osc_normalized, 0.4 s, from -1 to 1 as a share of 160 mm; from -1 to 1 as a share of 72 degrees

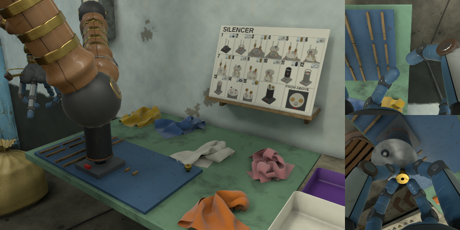R 523 -22 240, 0 0 -100, 10 -100 0, 25, tips 0 -20 179, 21 0 178, 1 25 179, -24 -1 179. L 513 325 170, 0 0 -100, -70 71 0, 24, tips 0 22 163, 146 0 157, 0 -22 163, -146 0 158. Base. Camera -64 -776 540, 74 58 -33, 61 -79 0

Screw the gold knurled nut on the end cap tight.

[0.001, 0.000, 0.040, 0.000, 0.000, 0.006, 0.74, 0.000, 0.000, 0.000, 0.000, 0.000, 0.000, -0.001, -0.023, 0.000, 0.000, 0.000, 0.000, 0.000, 0.000, 0.000, 0.000, 0.000, 0.000, 0.75, 0.000, 0.000, 0.000, 0.000, 0.000, 0.000, 0.000, 0.000, 0.000, 0.000, 0.000, 0.000, 0.000, 0.000, 0.000]
